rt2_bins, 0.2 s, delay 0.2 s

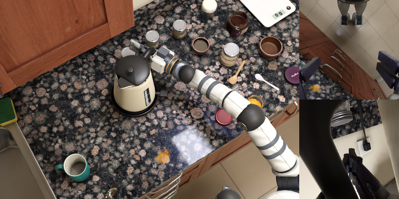R 705 -553 144, 94 -34 -3, 33 90 29, 0. L 296 -28 134, -7 0 -100, 0 100 0, 120. Camera 473 174 1434, 9 -38 -92, -97 -23 0

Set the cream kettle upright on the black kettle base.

0 127 128 128 127 128 126 254 128 128 128 128 128 128 0
